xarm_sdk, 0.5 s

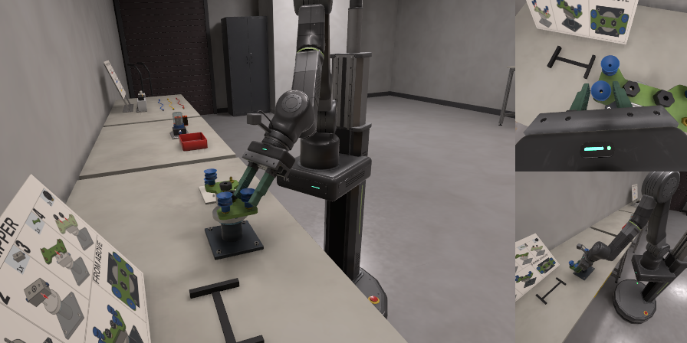R 635 178 1013, 68 -9 -73, -13 -99 0, 43. Base. Camera 1112 656 1323, -69 -64 -35, -67 74 -5
arm.set_servo_cartesian([634.7, 178.1, 1013.2, 179.9, -43.3, -7.6])
arm.set_gripper_position(330)
base.move(0.0, 0.0, 0.0)

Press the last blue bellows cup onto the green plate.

arm.set_servo_cartesian([632.7, 174.8, 1032.6, 179.8, -43.2, -7.6])
base.move(0.0, 0.1, 0.0)
